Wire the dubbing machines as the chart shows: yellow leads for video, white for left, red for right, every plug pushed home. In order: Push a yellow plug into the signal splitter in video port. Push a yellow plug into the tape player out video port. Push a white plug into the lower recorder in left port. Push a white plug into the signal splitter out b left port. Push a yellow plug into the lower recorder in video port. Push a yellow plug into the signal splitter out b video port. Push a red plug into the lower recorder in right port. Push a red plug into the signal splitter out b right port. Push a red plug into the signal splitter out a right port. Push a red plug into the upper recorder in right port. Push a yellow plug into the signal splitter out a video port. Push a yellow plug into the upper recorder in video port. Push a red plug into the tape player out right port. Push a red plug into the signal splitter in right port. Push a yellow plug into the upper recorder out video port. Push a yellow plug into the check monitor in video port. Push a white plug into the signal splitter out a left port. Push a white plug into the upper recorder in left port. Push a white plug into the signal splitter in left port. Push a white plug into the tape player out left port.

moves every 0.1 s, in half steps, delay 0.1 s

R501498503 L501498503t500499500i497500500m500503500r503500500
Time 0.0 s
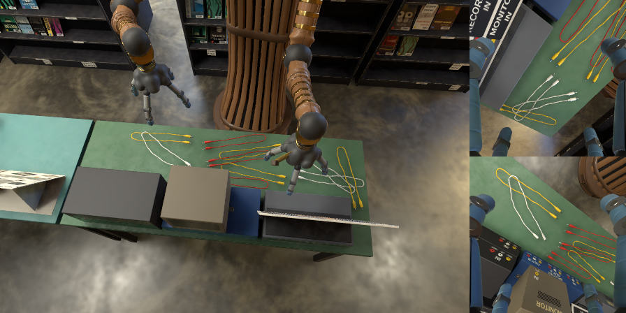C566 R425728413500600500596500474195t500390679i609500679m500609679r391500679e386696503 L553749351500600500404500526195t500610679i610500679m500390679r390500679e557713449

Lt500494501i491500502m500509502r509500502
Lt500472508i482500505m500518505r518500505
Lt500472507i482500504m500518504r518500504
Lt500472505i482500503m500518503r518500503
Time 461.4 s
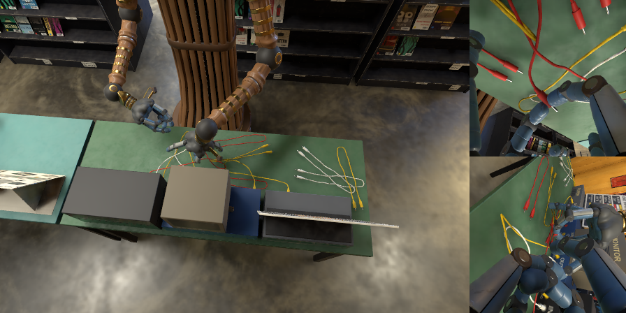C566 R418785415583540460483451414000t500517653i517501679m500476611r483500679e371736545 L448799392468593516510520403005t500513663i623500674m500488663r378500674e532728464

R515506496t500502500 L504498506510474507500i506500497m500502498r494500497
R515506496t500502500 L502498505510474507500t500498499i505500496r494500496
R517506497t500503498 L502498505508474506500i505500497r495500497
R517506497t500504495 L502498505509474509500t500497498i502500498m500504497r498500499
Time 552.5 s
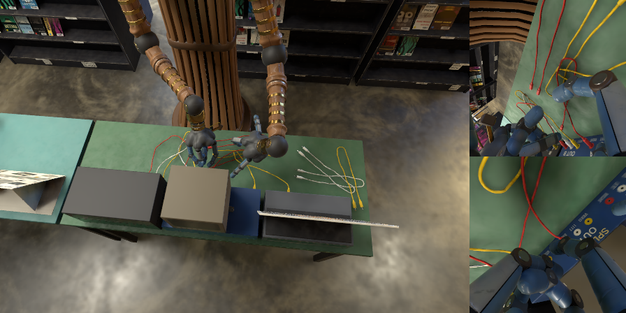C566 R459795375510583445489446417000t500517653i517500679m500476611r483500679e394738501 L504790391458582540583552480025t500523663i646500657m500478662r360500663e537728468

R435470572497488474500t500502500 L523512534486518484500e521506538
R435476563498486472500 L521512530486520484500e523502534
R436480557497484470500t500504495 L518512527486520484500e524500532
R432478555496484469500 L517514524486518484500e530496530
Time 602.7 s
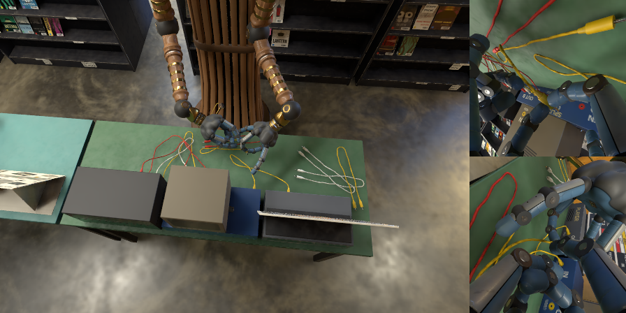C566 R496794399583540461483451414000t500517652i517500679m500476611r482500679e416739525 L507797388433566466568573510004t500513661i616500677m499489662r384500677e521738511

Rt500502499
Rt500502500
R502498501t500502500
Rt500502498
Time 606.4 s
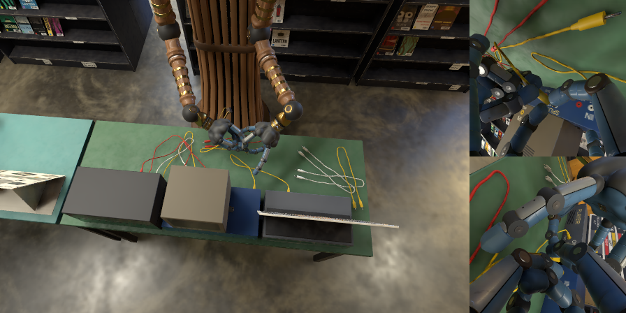C566 R505797395583540461483451414000t500516653i510499678m500476611r489499679e418740518 L509796387433566466568573510011t500517662i616500677m499486662r384500677e522738510

L532472512t500505501i521500488r483500490
L532474512i516500490r484500490
L519482507i513500490r486500491
Li510500493m501499500r489500492e496500494
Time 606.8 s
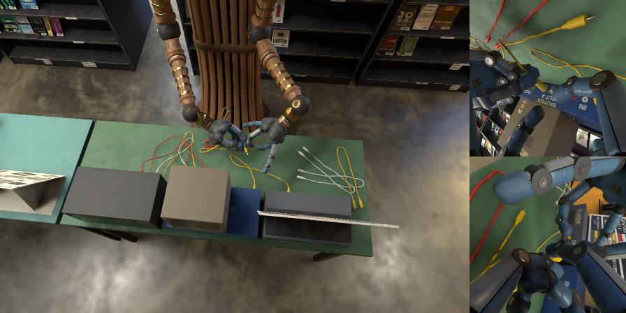C566 R505797395583540461483451414000t500517653i510499678m500476611r489499679e418740518 L516791389434566465568573510024t500522663i637500665m499478663r364500666e523738510

Lr493500494
L498500504i504500497
R501498503499502502500 L500498504500502500500r495500496
R500496504500504509500 L506496505504506497500
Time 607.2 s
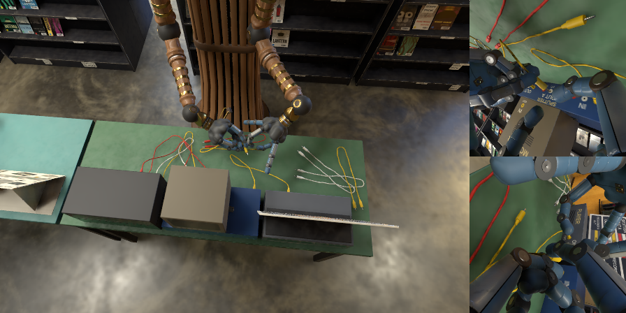C566 R505797395583540461483451414000t500517654i510499678m500475611r489499679e418740518 L516790389433566466568573510025t500523663i646500658m500478663r358500661e522738509

R498494504501508516500 L513492506506512496500r496500496
R496492498502512523500 L517490506509516496500r499500499
R494494495502514528500 L521488504512518495500
R492492489502514528500 L519488503514520494500
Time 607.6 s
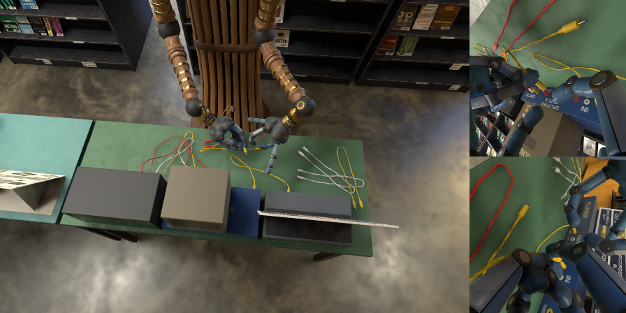C566 R504797394573551456484450415000t500516654i510499678m500476611r489499679e418739521 L519789391433570476570571507025t500523663i646500657m500478663r354500657e527739506

R489492486502514528500 L516488504514520494500
R487494482501514530500 L512490504514520494500
R486496479501516530500 L506492501514522494500
R484496479504516529500 L503496499514522494500
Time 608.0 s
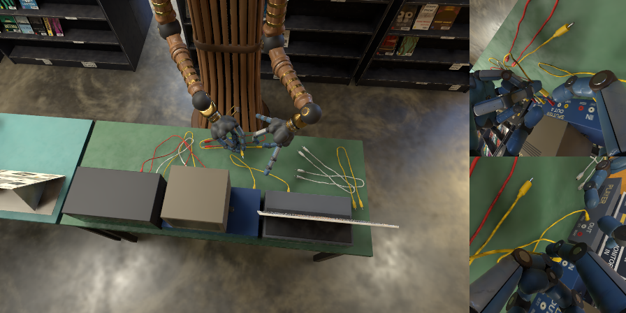C566 R501796390556566449486447416000t500517653i510499678m500476611r489499679e419739521 L522787392434575494575566504025t500523663i646500657m500478663r354500657e537740497

R482496478504514529500 L502498496513520493500
R481498475503514530500 L498498495513520493500
R479504474503516530500 L495498493513520496500
R473514464501516530500 L491500491513520496500
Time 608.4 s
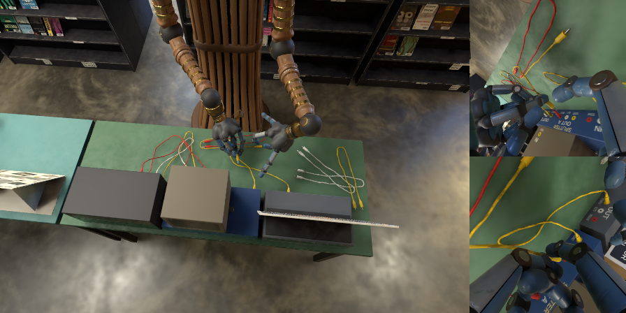C566 R496797384534577446488446417000t500517653i510499678m500476611r489499679e421740515 L523787391438578512578563498025t500523663i646500657m500478663r354500657e547738487

R468524457501514530500 L492502489513520493500
R463530448504514529500 L491502487513520493500
R465532445504516529500 L487504485512518495500
R471528445502514528500 L487504487512516495500
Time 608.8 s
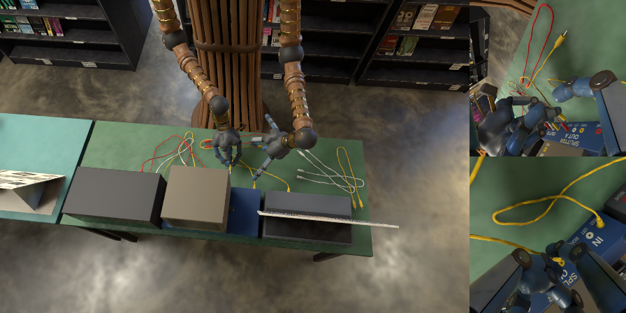C566 R488803373511582444491445417000t500516654i510499678m500476611r489499679e426739504 L521788389445578529580560493025t500523663i646500657m500478663r354500657e556735474

R479522449502512523500 L487504489509514496500
R485514454502508514500 L489502490506512496500
R492508462 L490502493505510498500
R495502479
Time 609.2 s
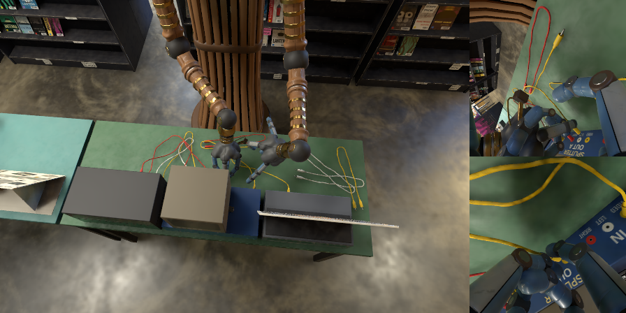C566 R484808362494583445493445417000t500516653i510499678m500476611r489499679e432737490 L519790386451577541581558488025t500523663i646500657m500478663r354500657e559731463

hold
hold
hold
hold
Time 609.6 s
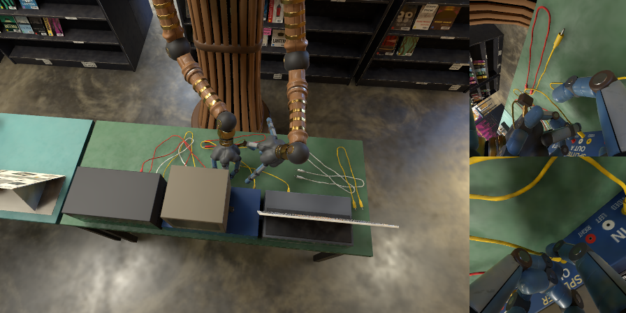C566 R484808360495583445493445417000t500517653i510499678m500476611r489499679e433736487 L519790386451577542581558488025t500523663i646500657m500478663r354500657e560730461

hold
R498500499 L497498501
R499500497 L497498501
R498500495
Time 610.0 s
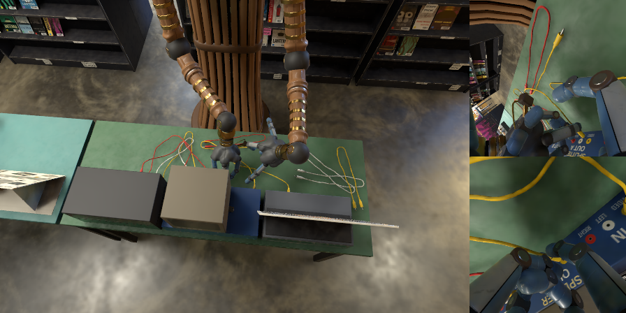C566 R484808360495583445493445417000t500517654i510499678m500475611r489499679e433736487 L519790385451577541581558488025t500523663i646500657m500478663r354500657e560730461

hold
R497498496
R498498495
R498498495
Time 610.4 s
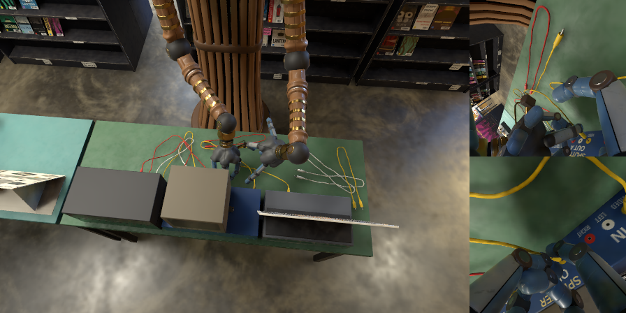C566 R484808358495583445493445417000t500516654i510499678m500476611r489499679e433736486 L519790385451577541581558488025t500523663i646500657m500478663r354500657e560730461

R497498496
R496498498
hold
hold
R497498496
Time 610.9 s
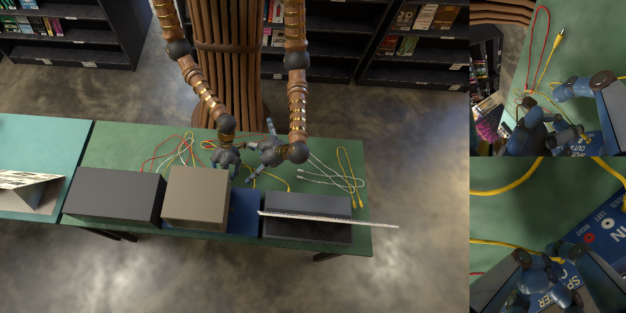C566 R483808357495583445493445417000t500517653i510498678m500476611r489498679e433735485 L519790385451577541581558488025t500523663i646500657m500478663r354500657e560730461

R496498494
R497498492
R498498490
R496498489
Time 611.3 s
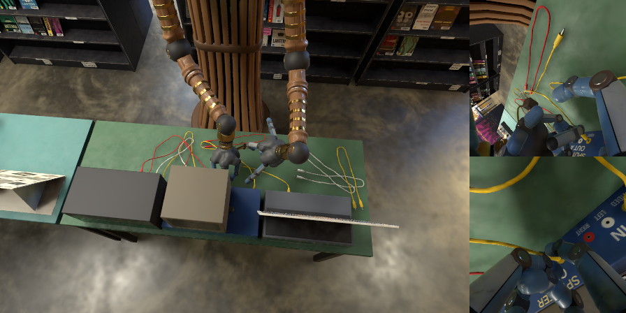C566 R483808356495583445493445417000t500517653i510497678m500476611r489497679e434735484 L519790385451577541581558488025t500523663i646500657m500478663r354500657e560730461

R496496489
R496494489
R495494488
R494496486
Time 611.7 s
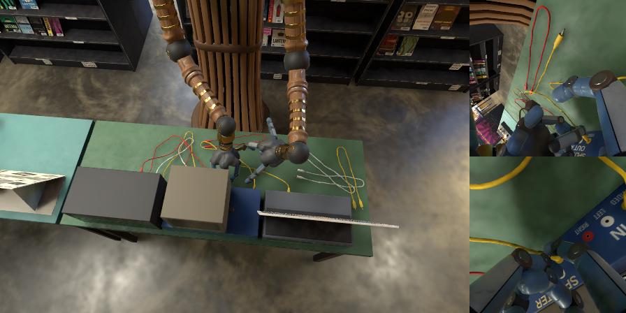C566 R483808355495584445493445417000t500516654i510495678m500476611r489495679e434735483 L519790386451577541581558488025t500523663i646500657m500478663r354500657e560730461

R495496484
R496496482
R496496482
R495496484t500503497i493512496r509512495
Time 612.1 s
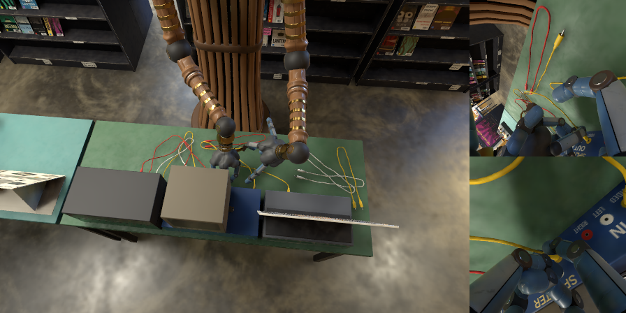C566 R483808354495584446493445417000t500516653i510492678m500476611r489492678e434734481 L519790386451577541581558488025t500523663i646500657m500478663r354500657e560730461

R494496486i489512494r514512492
Ri485512491r515512491
Rt500502498r515511491
Rt500502499i484511490r515511490
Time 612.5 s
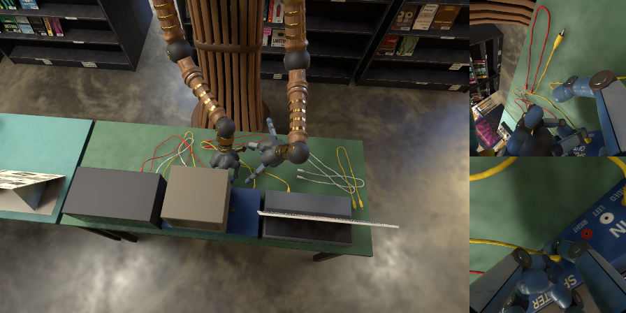C566 R483808353495584446493446416000t500517653i510495678m500476611r490495678e434734481 L519790385451577541581558488025t500523663i646500657m500478663r354500657e560730461

Ri484511490r515511490
R496494489
R496496494
R497496501
R500498509
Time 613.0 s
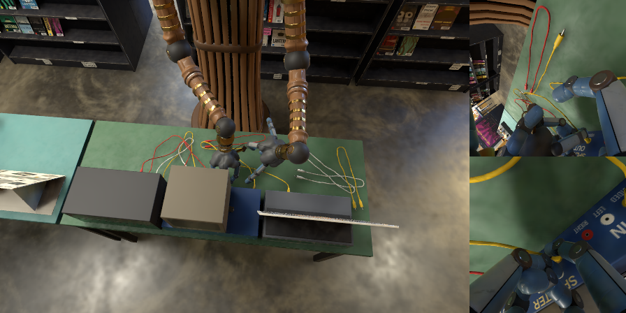C566 R483809354495584446493446416000t500516654i510497678m500476611r490498677e434734481 L519790385451577541581558488025t500523663i646500657m500478663r354500657e560730461

R500500513
R500500513
R501498512
R500498509
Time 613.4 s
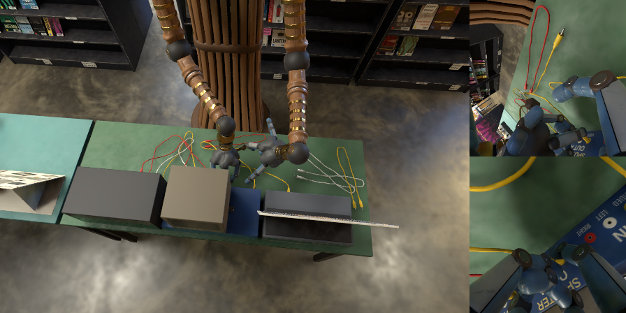C566 R483809356495583445493445417000t500516654i510505678m500476611r490506677e434735484 L519790385451577541581558488025t500523663i646500657m500478663r354500657e560730461

hold
hold
Rt500503497i507500501r493500501
hold
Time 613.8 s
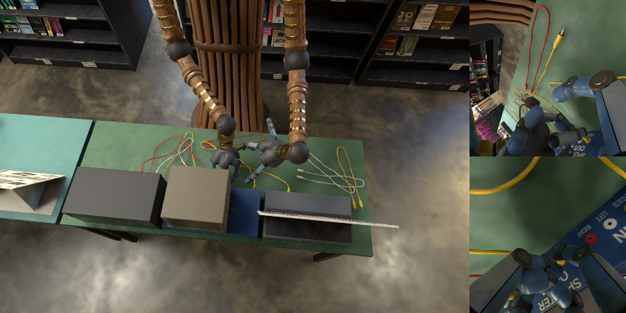C566 R483809356495583445492445417000t500516654i510507678m500476611r490507677e433735484 L519790385451577541581558488025t500523663i646500657m500478663r354500657e560730461

Rt500502498i507500501r493500501
Rt500502499i507498501r493498501
Rt500502500i503496500r498496500
Rt500502500i500495500r500495500
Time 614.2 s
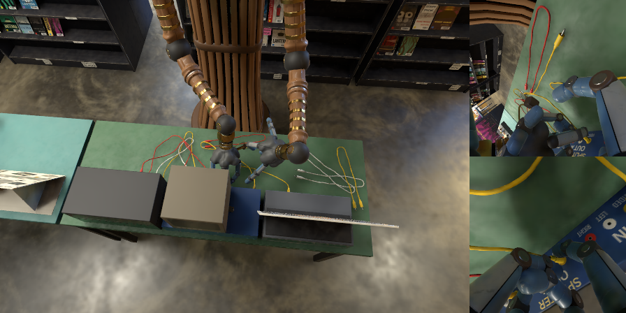C566 R483809357495583445493445417000t500516654i518506679m500476611r482507678e433735484 L519790386451577541581558488025t500523663i646500657m500478663r354500657e560730461

Rt500503498i498496500r502496500
Rt500504494r501497501
Rt500504494i499498500
Rt500504494
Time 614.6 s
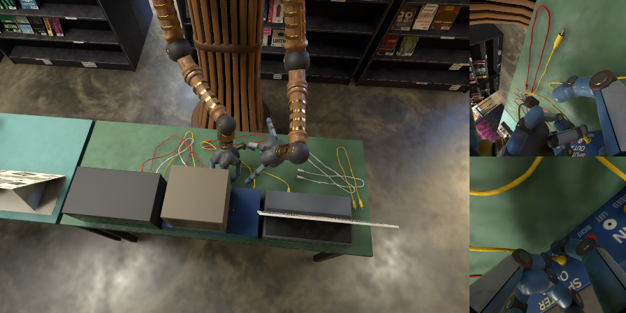C566 R483809357495583445493445417000t500516655i518501679m500476611r482502679e433735484 L519790385451577541581558488025t500523663i646500657m500478663r354500657e560730461

Rr501499500
hold
R499494506
R499474520499498497500t500502498
R498454535499496493500t500502499 L498498504501498498500
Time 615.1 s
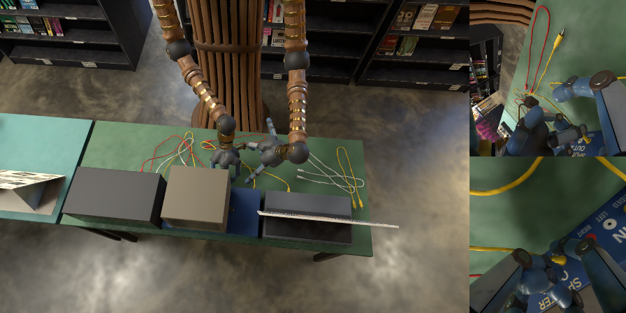C566 R483809357495583445493445417000t500517652i517500679m500476611r483500679e433735485 L519790385451577541581558488025t500523663i646500657m500478663r354500657e560730461

R492444556499492484500 L501496512501490494500
R483444574497490479500t500502499 L502496519500482491500
R476446584496488476500t500502499 L502496523502474487500
R470452583497486474500t500502500 L504498524503468486500
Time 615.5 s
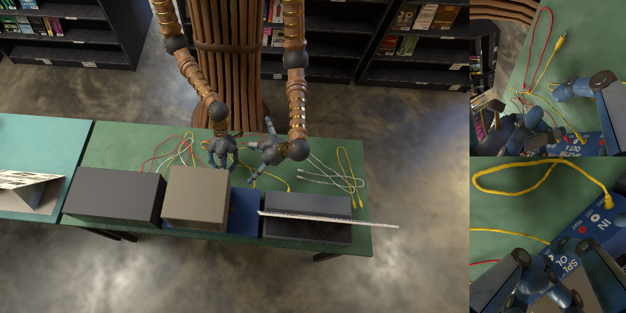C566 R482798368507583444491445417000t500517653i517500679m500476611r483500679e427739500 L519790387451578538583555494025t500523663i646500657m500478663r354500657e558732465

R466462577498486472500t500502500 L504500522503468486500
R465470570499486470500 L505500521504468487500
R466476563497484470500t500504495 L505498521504468487500
R469480558497484470500 L505498521503468486500
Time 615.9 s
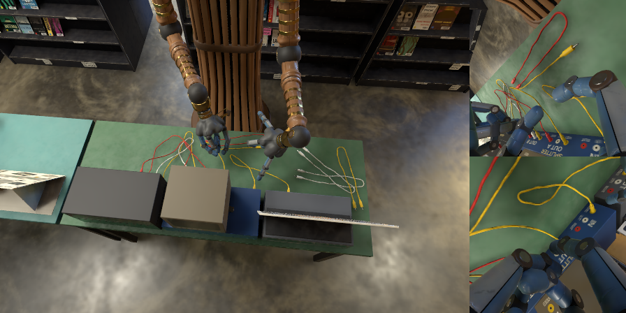C566 R476789386529579445489446417000t500515656i517500679m500476611r483500679e419739522 L521790391451583528587546517025t500523663i646500657m500478663r354500657e553736476

R469482554497484470500t500504494 L505498521504468484500
R468482551497484470500e474490552 L504498522504468484500
R466484550497484470500 L505498521503468486500
R466486546497484470500 L506498519503468486500
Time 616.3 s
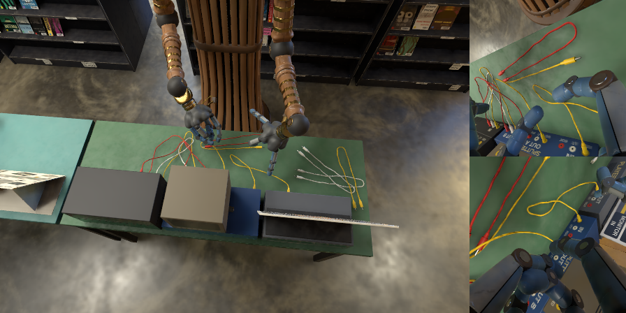C566 R470785398552569449487447416000t500517652i517500679m500476611r483500679e414737536 L522789395455588518585535540025t500523663i646500657m500478663r354500657e546738486

R466488541498484468500 L505498516504470487500
R468490538498486468500t500502498 L505500516504470487500
R471492530496486471500t500502499 L505500516504468484500
R473496527497486474500 L505498516504468484500
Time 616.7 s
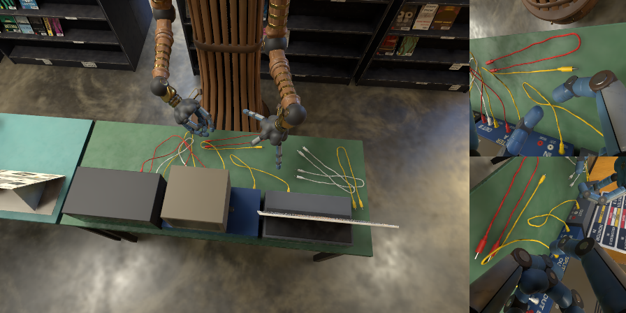C566 R464781407571554455484450415000t500517652i517500679m500476611r483500679e411735543 L524790398461591510575525561025t500523663i646500657m500478663r354500657e539739494

R476498521499490479500t500502500 L504498513503468486500
R481500515499492484500t500502500 L503500513503468486500
R491500509t500502500 L504502513504468484500
R498500504499498497500t500503498 L505506512504468484500e474498521
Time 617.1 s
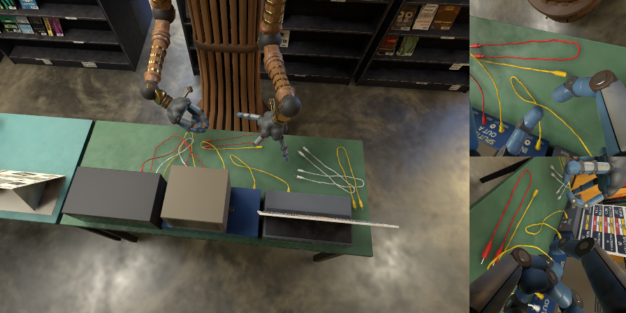C566 R459780412582541460483451415000t500516655i517500679m500476611r483500679e411735542 L525790401470595504559516579025t500523663i646500657m500478663r354500657e534739501

Rt500504495 L506510510503468486500
L507514508503468486500
Rt500504494 L506518510503468486500
L507520508501468485500
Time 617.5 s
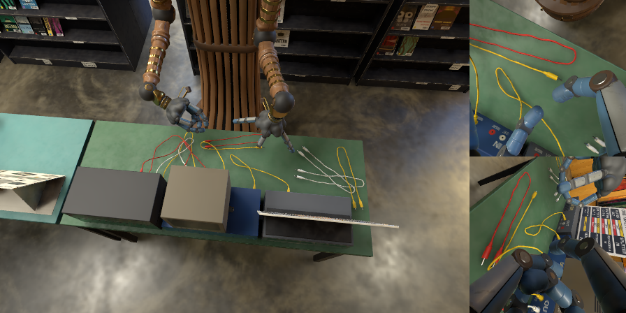C566 R459780412583540461483451415000t500516654i517500679m500476611r483500679e411735542 L527792403480598500539508592025t500523663i646500657m500478663r354500657e529739505

L507522508504468484500
L506524510504468484500
Rt500502498 L508524506503470486500
Rt500502499 L506522505502474487500
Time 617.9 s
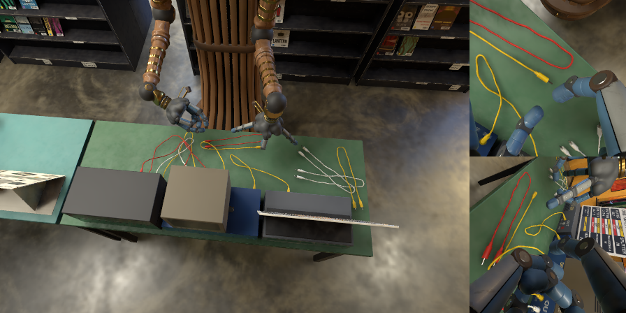C566 R459780412583540461483451414000t500517652i517500679m500476611r483500679e411735542 L529797404492600499515502599025t500523663i646500657m500478663r354500657e526739508

L506518505501478489500
Rt500502499 L504512504499484493500
Rt500502499 L503506504
Rt500502500 L501502503501498498500
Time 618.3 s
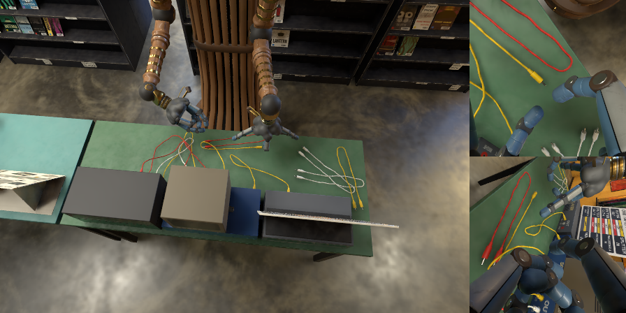C566 R459780412583540461483451414000t500517653i517500679m500476611r483500679e411735542 L531801405500600500498500600025t500523663i646500657m500478663r354500657e524738509

Rt500502500
Rt500503498
Rt500504495 L500500500
L496512498499502502500
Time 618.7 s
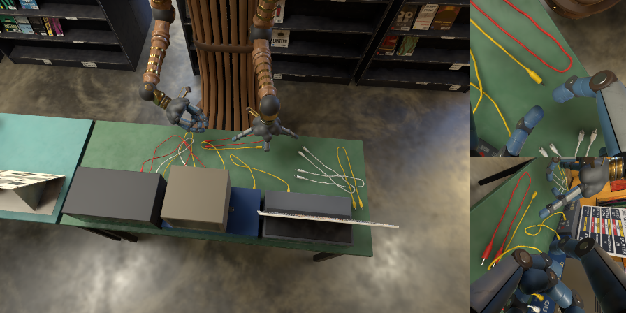C566 R459780412583540461483451414000t500515656i517500679m500476611r483500679e411735542 L531802405501600500497500600025t500523663i646500657m500478663r354500657e525738509

Rt500504494 L490524497499504502500
L485534495500504500500
L483540494500504500500
L484542492499506502500
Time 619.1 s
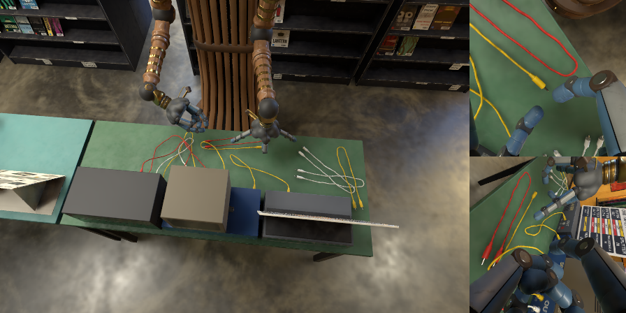C566 R459780412583540461483451415000t500517652i517500679m500476611r483500679e411735542 L528807404500600501499500600025t500523663i646500657m500478663r354500657e525739508

Rt500502498 L486540493499506502500e500500491
Rt500502499 L491532496
L498522499
Rt500502499 L499516502
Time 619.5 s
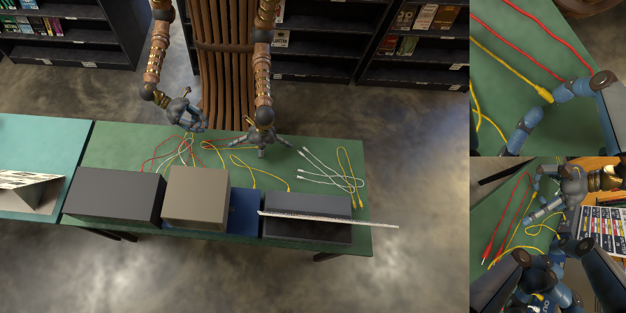C566 R459780412583540461483451414000t500517652i517500679m500476611r483500679e411735542 L526816402500600501502499600025t500523663i646500657m500478663r354500657e526739506

Rt500502499 L502514501
Rt500502500 L502508501
Rt500502500
hold
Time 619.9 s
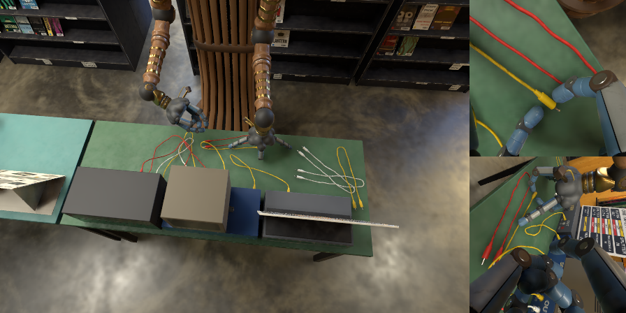C566 R459780412583540461483451415000t500516655i517500679m500476611r483500679e411735542 L525819402500600500502500600025t500522662i646500657m500478662r354500657e527739506

Rt500504495 Lm499499501
Lt500498501m499502501
Rt500504494 Lt500492501m500507501
Lt500499499m500502499
L501502503t500496497i497500502m500507496r504500504
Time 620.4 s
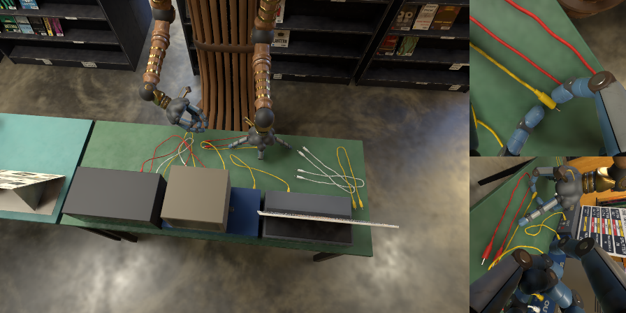C566 R459780412583540461483451415000t500517653i517500679m500476611r483500679e411735542 L525819402500600500502500600019t500519663i646500657m500480663r354500657e527739506

Lt500493495i493500506m500511493r507500506
Lt500492496i492500506m500512493r507500506
Rt500502498 Li492500506m500508496r508500506
Rt500502499 Lt500496498i492500506r508500506
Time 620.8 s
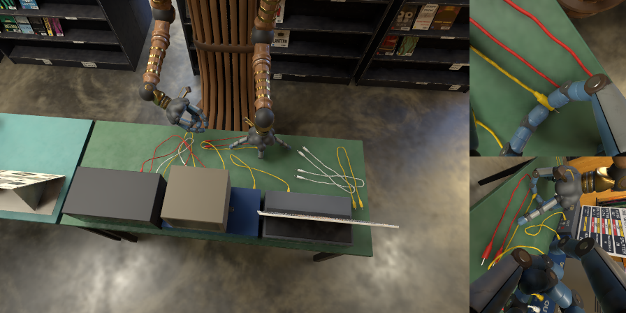C566 R459780412583540461483451414000t500517652i517500679m500476611r483500679e411735542 L525819402500600500502500600006t500514659i642500661m500488659r358500662e527739506

Li492500506r508500506
Rt500502500 Lt500495498i492500506m500507496r508500506
Rt500502500 Li492500506
Rt500502500 Lr508500506
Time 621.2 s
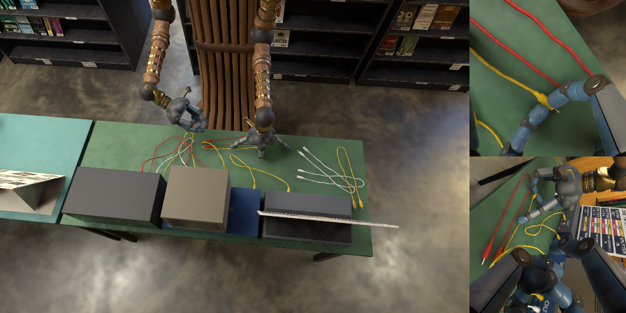C566 R459780412583540461483451415000t500517654i517500679m500475611r483500679e411735542 L526819402500600500502500600005t500513660i638500664m500488660r362500664e527739506

Rt500503498 L499498502t500495497i492500506m500508495
Rt500504495 L499492502
L501486503500500500500i492500505m500509494r508500506
Rt500504494 L501482503t500494496i492500505r507500505
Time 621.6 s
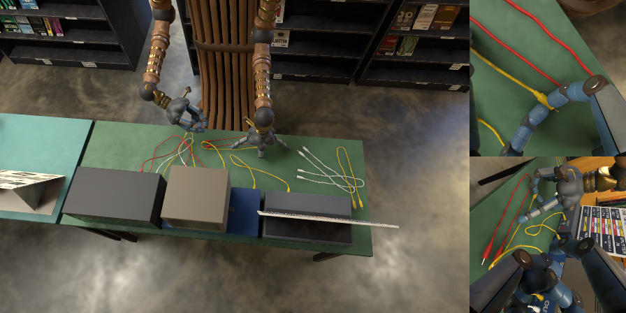C566 R459781412583540461483451414000t500516655i517500679m500476611r483500679e411735542 L525818402500600500502500600005t500513661i633500668m500488661r366500667e527739506

L501480503i492500505
L500480504i492500505r501500500
L500486504
Rt500502498
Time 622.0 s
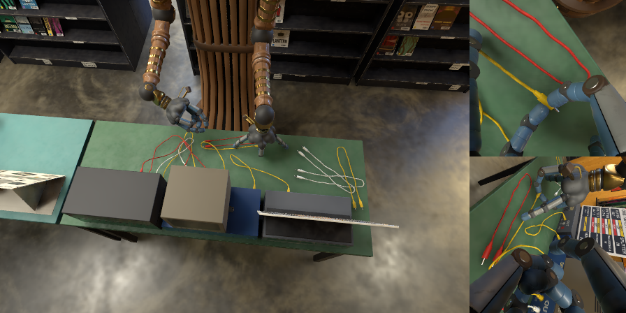C566 R459780412583540461483451414000t500517652i517500679m500476611r483500679e411735542 L525814402500600500503500600005t500513661i623500674m500488661r373500672e526739507

Rt500502499 L502498501
hold
Rt500502499
R504500502t500502499 L494490499497504501500
R508502497t500502500 L484478496491512504500
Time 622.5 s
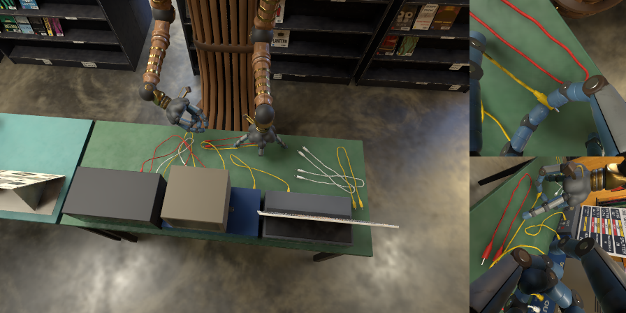C566 R459780412583540461483451414000t500517653i517500679m500476611r483500679e411735542 L525813403500600500502500600005t500513661i620500676m500488661r377500675e526739507

R513506496t500502500 L474470494487518507500
R516506495t500502498 L468464488486522506500
R518506496t500504495 L467462486485524508500
R519508494t500504494 L469468487484524510500
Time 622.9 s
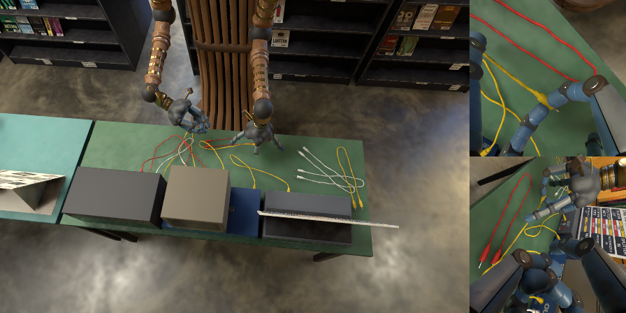C566 R461782411583540461483451415000t500515656i517500679m500476611r483500679e411736541 L520807400495600492515508599005t500513661i620500676m500488661r377500675e524738510

R519510494t500504495 L473476487484526510500
R521510493t500503496 L477482488483526507500
R523510494 L479488492483524507500
R522510491 L479494494484524510500
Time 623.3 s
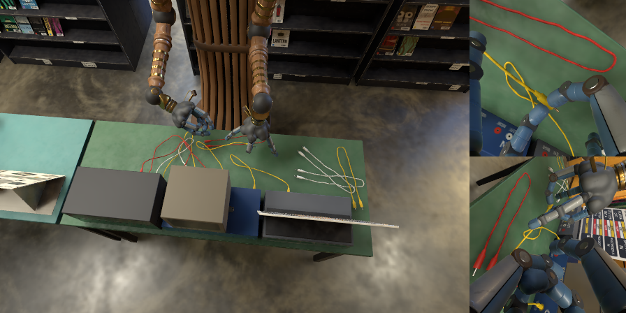C566 R465784409583540461483451414000t500517652i517500679m500476611r483500679e412736539 L513801396487597482533521592005t500513661i620500676m500488661r377500675e523738513

R522510491 L481494493484524510500
R522512491t500502499 L484494492484524510500
R523512494 L484496492482524509500
R524510492t500502499 L481496493482526509500e493498510
